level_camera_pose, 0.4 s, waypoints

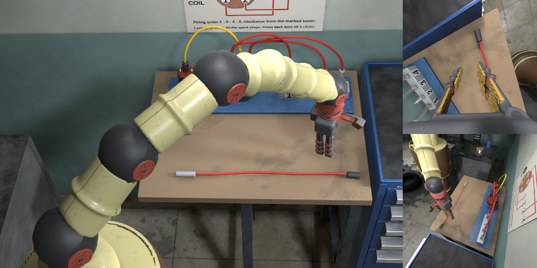R 253 1429 1044, 8 99 13, -42 15 -89, 40. Camera 2455, -6 79 61, 100 7 0
R563857511508599513458515411040

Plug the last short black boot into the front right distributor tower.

R580862498523597497485500401040
